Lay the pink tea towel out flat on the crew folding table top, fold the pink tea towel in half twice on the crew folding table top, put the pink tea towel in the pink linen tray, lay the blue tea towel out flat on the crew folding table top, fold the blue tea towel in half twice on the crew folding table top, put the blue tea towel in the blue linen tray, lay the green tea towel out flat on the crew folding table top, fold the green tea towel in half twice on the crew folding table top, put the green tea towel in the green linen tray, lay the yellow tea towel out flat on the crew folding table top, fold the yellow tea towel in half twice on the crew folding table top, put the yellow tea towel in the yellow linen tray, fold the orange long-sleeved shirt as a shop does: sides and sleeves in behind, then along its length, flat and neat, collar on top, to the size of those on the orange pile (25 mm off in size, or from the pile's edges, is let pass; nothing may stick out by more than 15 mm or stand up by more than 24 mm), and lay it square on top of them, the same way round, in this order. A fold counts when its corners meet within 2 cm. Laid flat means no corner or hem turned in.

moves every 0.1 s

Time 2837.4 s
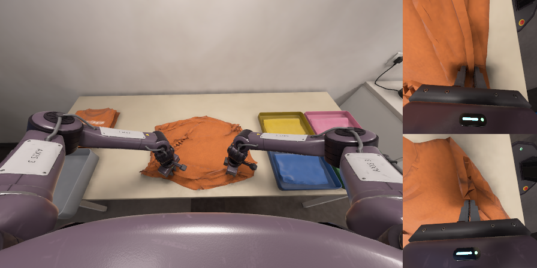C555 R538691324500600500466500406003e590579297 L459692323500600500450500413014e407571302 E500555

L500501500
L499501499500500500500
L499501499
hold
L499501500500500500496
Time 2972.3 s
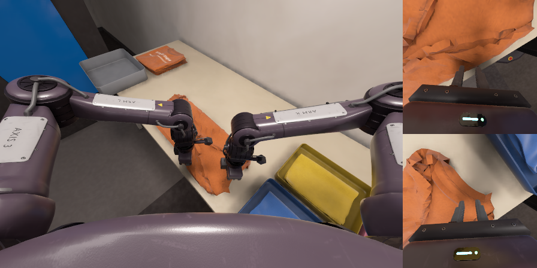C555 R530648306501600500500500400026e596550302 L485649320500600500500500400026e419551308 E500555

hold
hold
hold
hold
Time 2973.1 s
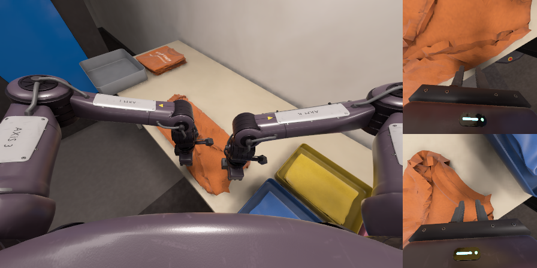C555 R531648306501600501501501400026e597550302 L486648319500600501502501400026e419551309 E500555

R513496508503493498500 L510496487502492501500
R519495514505489497508 L514495482504489501500e517494506
R524494517506487496500e512491491 L517493478505487502500e525485508
R525494518507486496508e513489490 L518491477504486502500e531481507
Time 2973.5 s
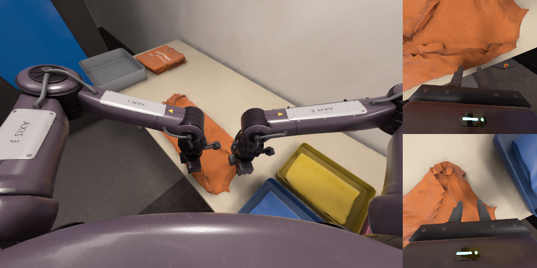C555 R539645313505600509518508402038e601546299 L493645311497600506519507402031e426547311 E500555

R524493519507486496500 L519492476504486501500e535479506
R524495518507487496500 L518495475504485502503e538485504
R522497517507487496500 L519498476505485502500e542488502
R520500514507486496503 L520501476505485502500e543494500
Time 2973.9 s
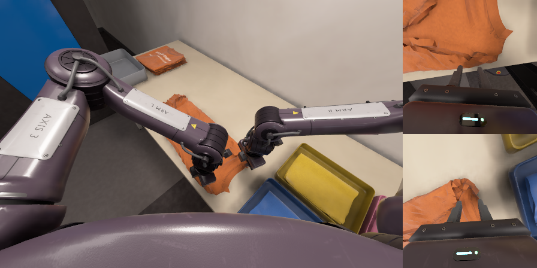C555 R549644321507598520539516409041e607543294 L501644301492599512540514409034e443541313 E500555

R518501513507486496500 L522503477504485501500e546494496
R518505511507486496500 L521507476504485501500e545499494
R517505511506487496500 L520507477504486501500e541507492
R514503511506489496500 L519506479504488501505
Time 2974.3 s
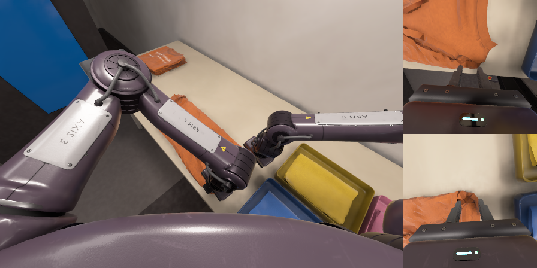C555 R557646326508595531557521421040e613543288 L510647292487598516558521421034e462540311 E500555

R509503508504492497500 L512505485503492501500
R505501504502495499505 L506502491501495500500
R501500501501498500500
L499500498500500500497
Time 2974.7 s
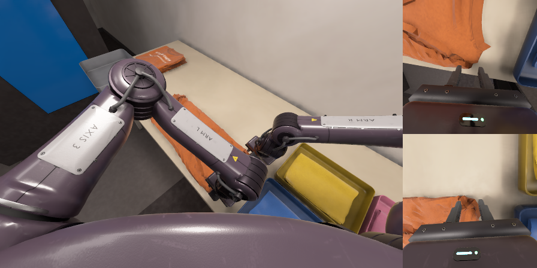C555 R559647328507594534563522425040e616544284 L513647289486598517563522425039e469543309 E500555

L499499499
R499499499501500500505
R499499499500500500497 L500499499500500500507
hold
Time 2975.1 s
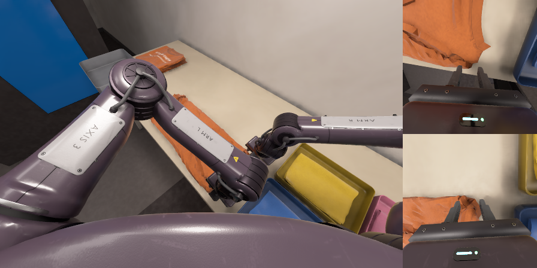C555 R559647328507594534563522425045e616544284 L513647289485597517563522425036e469543309 E500555

hold
R499499499501500500507
hold
hold
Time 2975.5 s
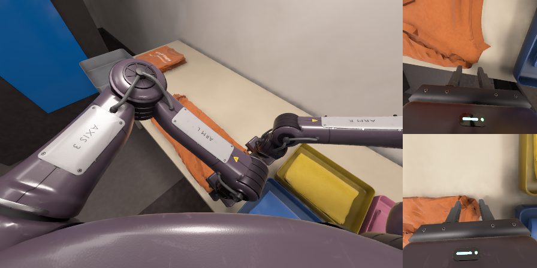C555 R559647328507594535563523426042e616544284 L513647289485597517563522425036e469543309 E500555

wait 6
R499498499 L499499499
L499498499
hold
hold
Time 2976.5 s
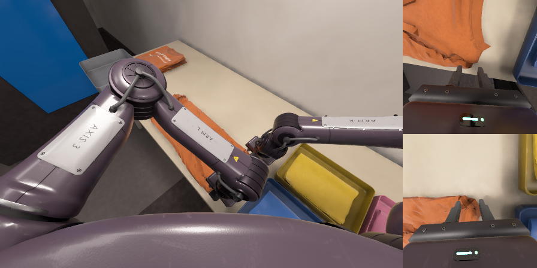C555 R559647328507594535563523425042e616544284 L513647289485597517563522425036e469543309 E500555

hold
R499501499 L499502499
R498504499500500499503 L500504499
R496509498 L500509500
R494513497 L500514501501500500505
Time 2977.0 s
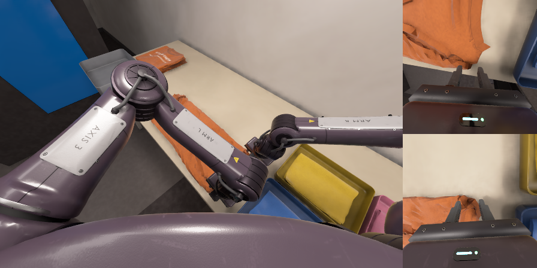C555 R559648328508593535563523426042e615545286 L514648289485597517562522425036e470545309 E500555

R494516496 L501516501
R494516497500500500495 L502515501
R497513497 L501512501500500499497
R498509498 L500509500
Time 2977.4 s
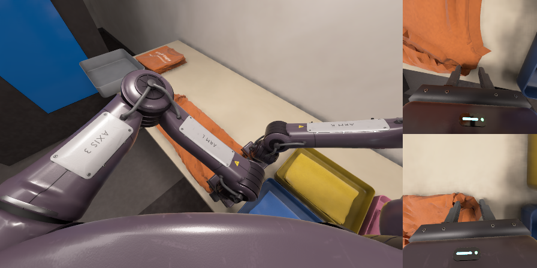C555 R556656327508594534563522425045e612549288 L514656289485597517563523425041e472548308 E500555

R498507499500500500505 L499507499
R499506499 L499505498500500500507e498510500
R499504499e501504499 L499503499e496511502
R499502499 Le496509501
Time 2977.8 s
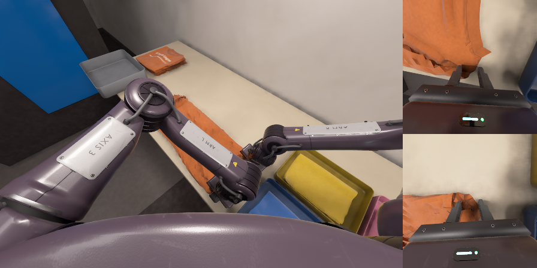C555 R556659327508594534563522425041e612551289 L514660290486597517563523425038e471553308 E500555

L500500499
hold
hold
hold
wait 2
